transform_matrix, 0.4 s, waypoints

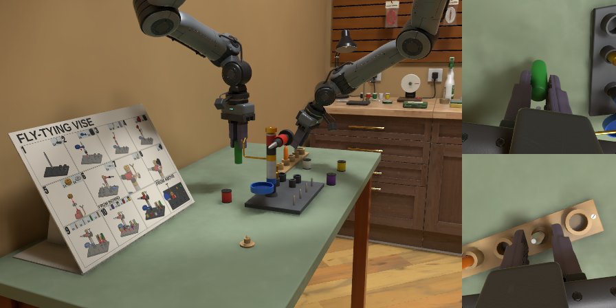R 584 -146 62, 40 28 -87, 58 -82 0, 31. L 402 144 125, 0 0 -100, -90 -43 0, 21. Base. Camera -839 594 424, 92 -32 -24, -33 -94 -3
right matrix: 0.713 0.576 0.400 0.584 0.501 -0.817 0.284 -0.146 0.491 -0.002 -0.871 0.062; gripper: 0.031
left matrix: 0.431 -0.902 0.000 0.402 -0.902 -0.431 0.000 0.144 0.000 0.000 -1.000 0.125; gripper: 0.021
base: 0.000 0.000 0.000

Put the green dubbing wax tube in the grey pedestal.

left matrix: 0.315 -0.949 0.002 0.350 -0.949 -0.315 0.000 0.048 0.001 -0.001 -1.000 0.124; gripper: 0.016
